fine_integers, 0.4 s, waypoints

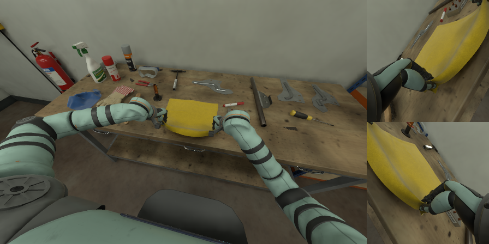R 467 -57 212, 2 1 -100, 96 29 2, 0, tips 13 30 105, 18 42 106, 3 42 106. L 460 203 214, 2 -1 -100, -96 29 -2, 0, tips 13 -31 106, 18 -43 106, 6 -43 106. Base. Head 12 48. Camera 96 17 702, 61 14 -78, 21 -98 -1
46733,-5706,21168,18639,25113,322,0,1265,3000,10530,1833,4225,10557,329,4209,10551,46004,20342,21406,-18625,25126,-272,0,1330,-3103,10559,1846,-4328,10586,569,-4317,10561,0,0,0,2105,8394

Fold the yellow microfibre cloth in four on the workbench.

43913,-5673,24180,17779,25496,636,0,1636,5997,9137,1525,2262,9561,376,3276,9998,43149,20509,24102,-17952,25478,-643,0,1659,-6225,8997,1581,-2371,9557,427,-3297,9981,-24,24,1,2128,8382
